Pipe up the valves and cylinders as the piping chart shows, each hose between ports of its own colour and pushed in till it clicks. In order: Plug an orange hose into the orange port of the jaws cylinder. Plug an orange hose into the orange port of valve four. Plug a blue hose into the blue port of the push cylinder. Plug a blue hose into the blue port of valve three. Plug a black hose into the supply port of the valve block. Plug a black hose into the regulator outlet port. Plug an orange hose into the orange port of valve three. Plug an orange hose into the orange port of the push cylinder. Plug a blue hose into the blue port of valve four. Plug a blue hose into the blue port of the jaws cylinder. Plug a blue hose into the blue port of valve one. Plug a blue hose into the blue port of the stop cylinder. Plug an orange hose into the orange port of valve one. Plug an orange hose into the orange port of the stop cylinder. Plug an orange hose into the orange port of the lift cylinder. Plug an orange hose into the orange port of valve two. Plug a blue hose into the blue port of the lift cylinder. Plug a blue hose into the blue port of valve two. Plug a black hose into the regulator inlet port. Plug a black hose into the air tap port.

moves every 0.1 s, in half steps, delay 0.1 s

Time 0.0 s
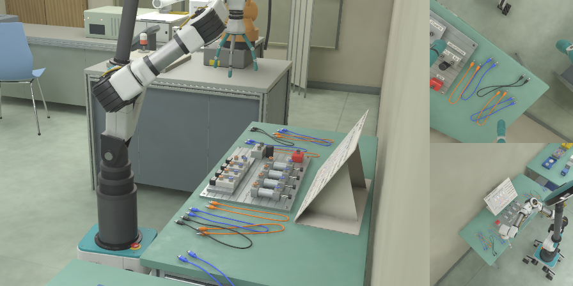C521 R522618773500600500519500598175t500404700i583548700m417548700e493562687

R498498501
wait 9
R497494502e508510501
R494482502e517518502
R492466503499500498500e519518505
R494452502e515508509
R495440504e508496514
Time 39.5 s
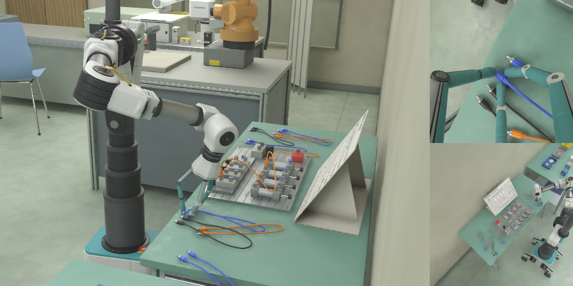C521 R483692610468594512589534469013t500486699i510506700m489507700e425587579

R492502503t500504499i494497498m505497498
R492496503
R494486505
R495468504i495496498
R498452504
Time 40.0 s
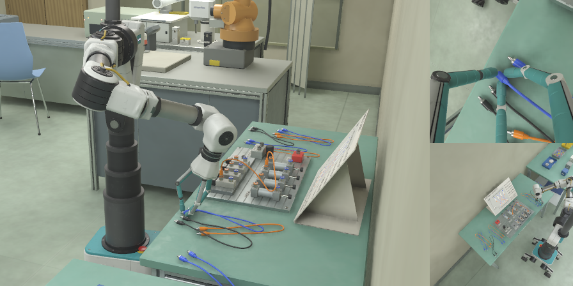C521 R482691610468594512589534469011t500487699i509505700m489506699e424586579

R498460501
hold
R498492501
hold
Ri494498498m506498498
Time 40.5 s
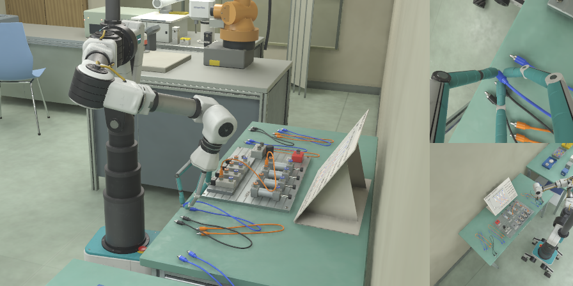C521 R482685610468594512589534469011t500487699i509505700m489506699e422585579

R501494504
R511474507t500503499i493497497m507497497
R524448511499502498500
R539420517494504492500
R553406522488510484500
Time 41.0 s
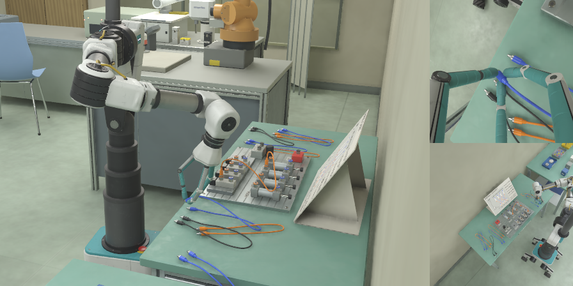C521 R486678611469595511589533467010t500488699i509505699m489506699e423584579

R569410530484514480500e522474503
R587426536483516475500i493498497
R601452540482516474500
R609474544482516471500
R611488545484518470500
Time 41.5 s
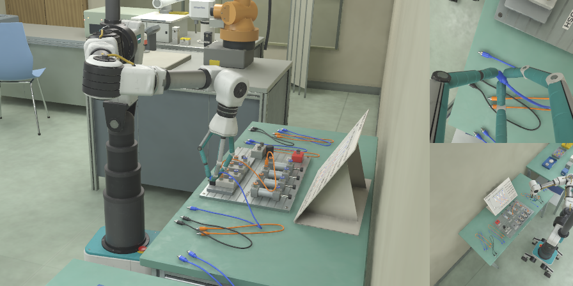C521 R507664618488599501588511454010t500488699i509505699m489506699e433580580

R614494545484518470500e570498518
R613498543485518468500e574498523
R614498545485516468500
R611498545487518467500
R611500545488516469500
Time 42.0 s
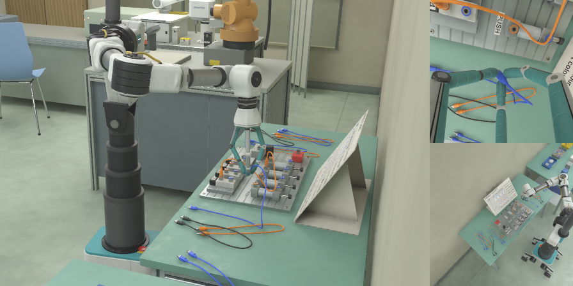C521 R535664626510599489581485443010t500488699i509505699m489506699e451580586

R613508543490512475500
R608518540494508482500e580512544
R575532527
R538540516
R508532507
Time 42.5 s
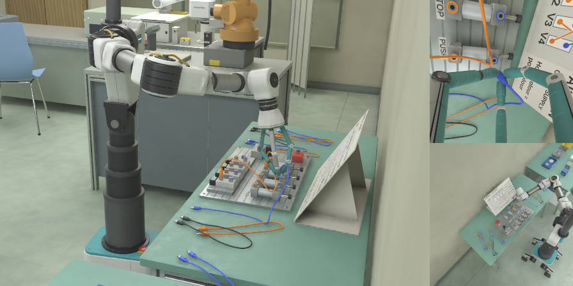C521 R556669633521596483574474438010t500488699i508505699m489506699e466583594

R500514503m508498497
hold
hold
R496510501
R496520501
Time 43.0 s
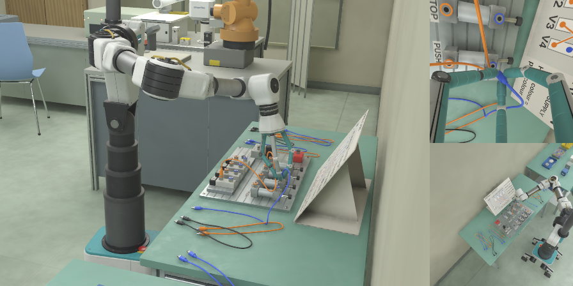C521 R556672633522596484574473439010t500488699i509505699m490506699e466584594

R496522501
R498514501t500503499i494496498m506496498
R500506503
hold
hold
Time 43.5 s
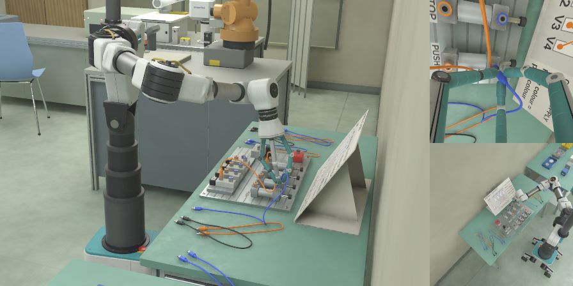C521 R556675633522596484574473439010t500488698i509505699m489506699e466586594

hold
R498500501504500505500
R498500501507500509500
R498498501514500517500
R498498501517500522500
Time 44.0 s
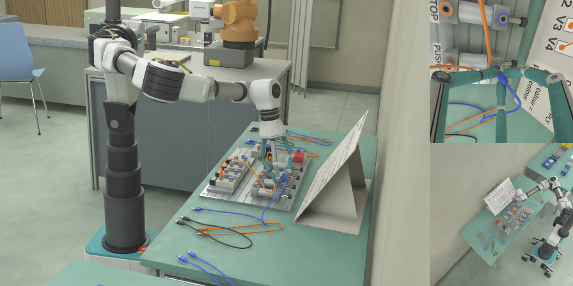C521 R555675633517598488575479438010t500489698i509505699m490506699e467585595

R500496503521500527500
R500498503521500527500
R501498504515500519500
hold
R498498504i494497498
